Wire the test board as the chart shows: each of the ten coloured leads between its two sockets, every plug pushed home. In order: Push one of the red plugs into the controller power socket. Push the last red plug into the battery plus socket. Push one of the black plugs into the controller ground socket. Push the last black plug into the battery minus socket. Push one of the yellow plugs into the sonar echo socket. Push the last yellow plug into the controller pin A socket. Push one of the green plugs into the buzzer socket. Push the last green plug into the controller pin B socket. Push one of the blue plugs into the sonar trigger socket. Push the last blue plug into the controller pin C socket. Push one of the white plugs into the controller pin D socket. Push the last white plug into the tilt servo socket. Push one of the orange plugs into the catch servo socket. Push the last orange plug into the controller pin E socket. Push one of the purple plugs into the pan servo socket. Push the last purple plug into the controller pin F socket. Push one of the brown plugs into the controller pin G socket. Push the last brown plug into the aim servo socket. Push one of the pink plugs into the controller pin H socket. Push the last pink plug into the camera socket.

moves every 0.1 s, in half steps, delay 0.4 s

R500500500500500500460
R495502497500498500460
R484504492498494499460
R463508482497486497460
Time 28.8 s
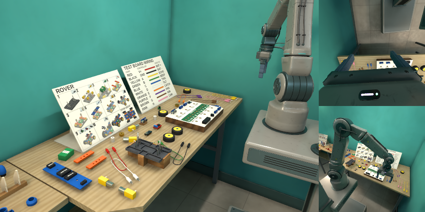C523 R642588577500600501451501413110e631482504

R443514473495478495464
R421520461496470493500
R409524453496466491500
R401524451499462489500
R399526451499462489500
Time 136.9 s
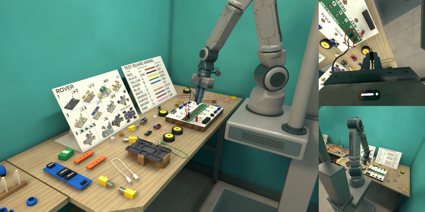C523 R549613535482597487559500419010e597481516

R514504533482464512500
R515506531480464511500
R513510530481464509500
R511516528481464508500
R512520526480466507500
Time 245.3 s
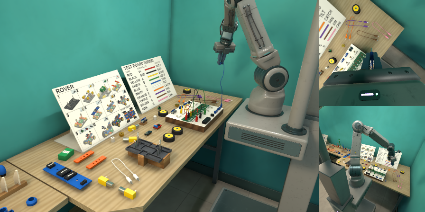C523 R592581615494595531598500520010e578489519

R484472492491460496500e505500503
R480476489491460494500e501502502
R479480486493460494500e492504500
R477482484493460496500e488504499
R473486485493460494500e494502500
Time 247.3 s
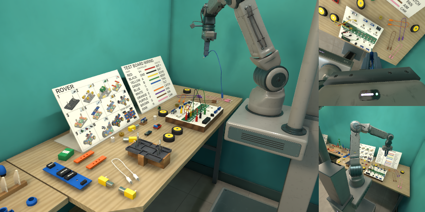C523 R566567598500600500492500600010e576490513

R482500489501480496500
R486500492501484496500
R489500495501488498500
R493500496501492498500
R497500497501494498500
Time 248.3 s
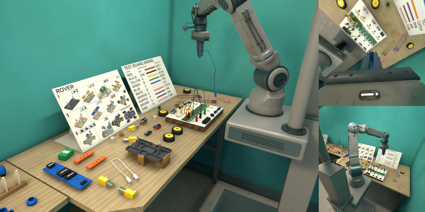C523 R558567594507600502461501592010e570494507

hold
hold
hold
hold
hold
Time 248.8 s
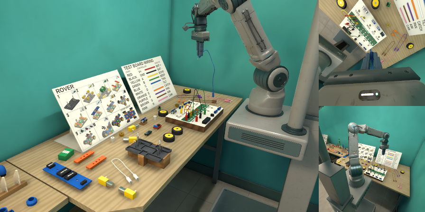C523 R558567594507600502461501592010e570494507

hold
hold
hold
hold
hold
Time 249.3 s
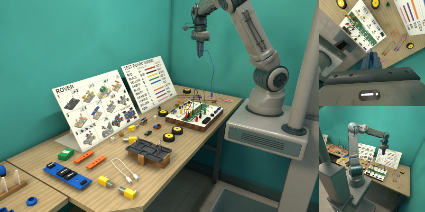C523 R558567594507600502461501592010e570494507

hold
hold
hold
hold
hold
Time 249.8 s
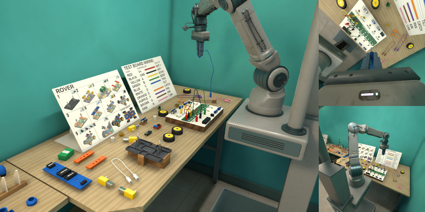C523 R558567594507600502461501592010e570494507

hold
hold
hold
hold
hold
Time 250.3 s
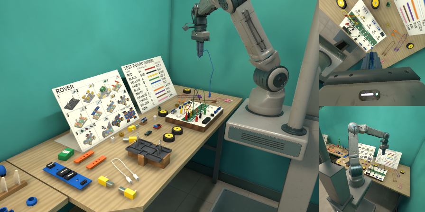C523 R558567594507600502461501592010e570494507

hold
hold
hold
hold
hold
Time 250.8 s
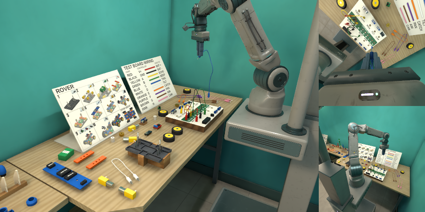C523 R558567594507600502461501592010e570494507

hold
hold
hold
hold
hold
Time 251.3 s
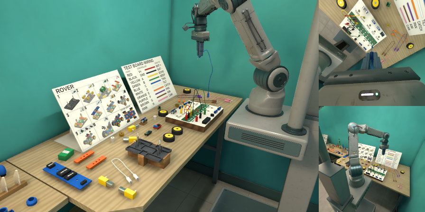C523 R558567594507600502461501592010e570494507

hold
hold
hold
hold
hold
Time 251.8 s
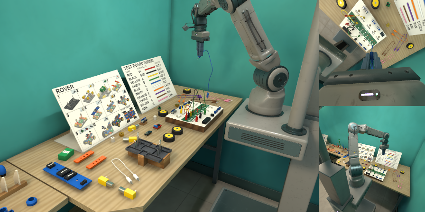C523 R558567594507600502461501592010e570494507

hold
hold
hold
R498500499500498500500
R496502499500496500500
R492508498500492500500
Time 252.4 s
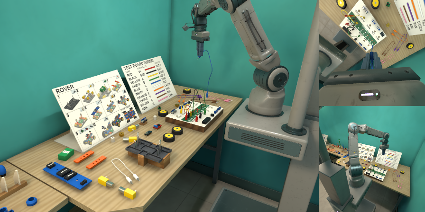C523 R558567594507600502461501592010e570494507

R490512497500488500500
R488516497500484500500
R486520496500482500500
R487526494500478500500
R487530494500474500500
R486536492502472499500e486510492
